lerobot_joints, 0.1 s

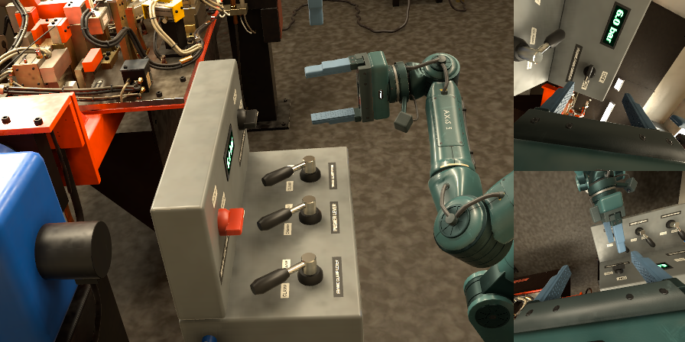R joints 120 22 -94 78 -64 103 -121, 473 -86 1219, 0 0 -100, 0 100 0, 110. L joints 45 4 -75 111 -41 -97 -13, 483 -37 1075, 100 8 -5, 4 16 99, 88. Torso joints 430. Camera 456 944 1593, 12 -82 -56, -99 -7 -11
{"right_j1.pos": 120.0, "right_j2.pos": 21.7, "right_j3.pos": -93.7, "right_j4.pos": 78.3, "right_j5.pos": -63.9, "right_j6.pos": 102.7, "right_j7.pos": -121.3, "right_grip.pos": 100, "left_j1.pos": 44.6, "left_j2.pos": 3.9, "left_j3.pos": -75.3, "left_j4.pos": 110.6, "left_j5.pos": -41.5, "left_j6.pos": -97.2, "left_j7.pos": -13.0, "left_grip.pos": 80, "t1.pos": 429.9}

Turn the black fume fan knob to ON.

{"right_j1.pos": 120.1, "right_j2.pos": 21.6, "right_j3.pos": -93.7, "right_j4.pos": 78.2, "right_j5.pos": -63.9, "right_j6.pos": 102.8, "right_j7.pos": -121.3, "right_grip.pos": 100, "left_j1.pos": 43.7, "left_j2.pos": 5.0, "left_j3.pos": -74.8, "left_j4.pos": 116.4, "left_j5.pos": -40.6, "left_j6.pos": -97.5, "left_j7.pos": -13.0, "left_grip.pos": 91, "t1.pos": 429.4}
